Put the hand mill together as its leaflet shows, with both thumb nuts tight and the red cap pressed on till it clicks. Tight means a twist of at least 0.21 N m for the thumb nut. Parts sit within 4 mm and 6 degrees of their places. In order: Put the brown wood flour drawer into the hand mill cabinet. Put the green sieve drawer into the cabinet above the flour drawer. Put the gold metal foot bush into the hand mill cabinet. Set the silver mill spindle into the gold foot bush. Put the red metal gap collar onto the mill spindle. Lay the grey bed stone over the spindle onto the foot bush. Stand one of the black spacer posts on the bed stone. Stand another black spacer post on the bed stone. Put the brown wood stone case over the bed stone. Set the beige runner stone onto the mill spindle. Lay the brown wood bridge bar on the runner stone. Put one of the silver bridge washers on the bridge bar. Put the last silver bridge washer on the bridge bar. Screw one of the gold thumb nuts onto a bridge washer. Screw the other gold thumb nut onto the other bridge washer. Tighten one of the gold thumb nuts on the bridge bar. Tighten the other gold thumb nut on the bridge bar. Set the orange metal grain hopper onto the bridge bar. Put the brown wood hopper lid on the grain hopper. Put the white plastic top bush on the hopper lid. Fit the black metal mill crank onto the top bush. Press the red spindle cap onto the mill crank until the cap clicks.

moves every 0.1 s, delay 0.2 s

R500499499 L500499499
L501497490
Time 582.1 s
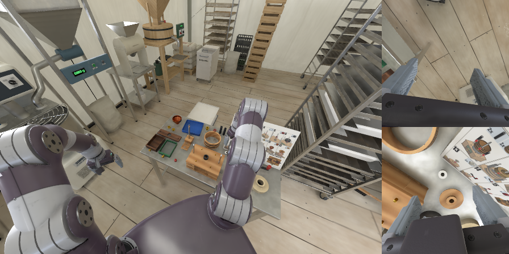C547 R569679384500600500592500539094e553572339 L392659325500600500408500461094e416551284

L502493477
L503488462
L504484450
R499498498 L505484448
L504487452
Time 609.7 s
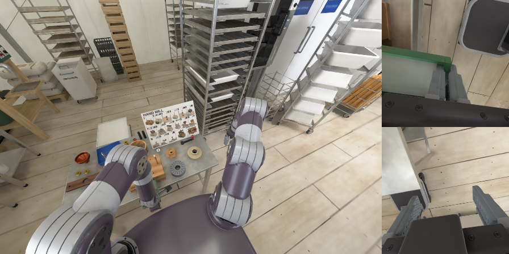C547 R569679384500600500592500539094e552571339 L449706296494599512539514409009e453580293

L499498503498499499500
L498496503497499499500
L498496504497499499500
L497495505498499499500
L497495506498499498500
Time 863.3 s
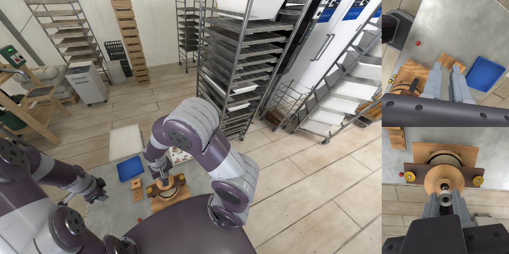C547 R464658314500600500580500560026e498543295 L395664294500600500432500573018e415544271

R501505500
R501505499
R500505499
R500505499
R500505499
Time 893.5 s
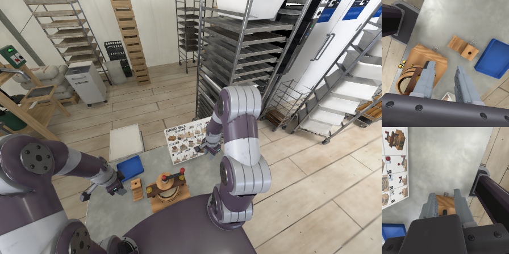C547 R524664348501600500568500427031e527545314 L412661299502600500434501575036e428542271

L470504488500499502500
L485502493
hold
hold
L500499499
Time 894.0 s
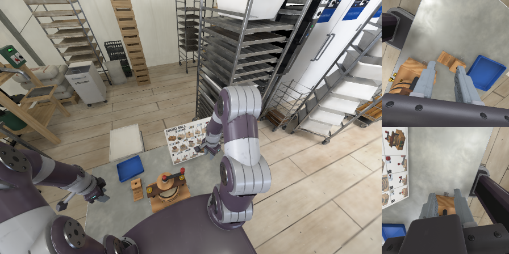C547 R525664348501600500568500427031e527545314 L396664294501600501432500573036e417545269

hold
hold
hold
hold
hold
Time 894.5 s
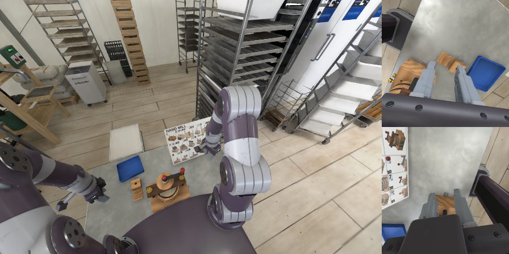C547 R525664348501600500568500427031e527545314 L395664294500600500432500573036e417545269

hold
hold
hold
hold
hold
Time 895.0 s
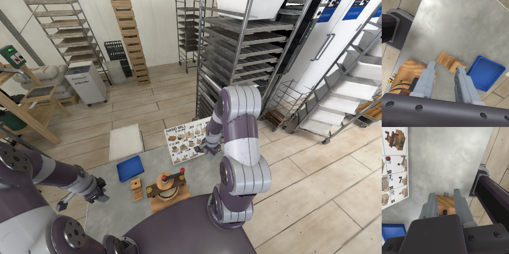C547 R525664348501600500568500427031e527545314 L395664294500600500432500573036e417545269

hold
hold
hold
hold
hold
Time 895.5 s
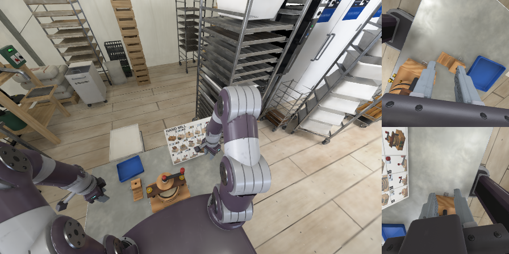C547 R525664348501600500568500427031e527545314 L395664294500600500432500573036e417545269

done
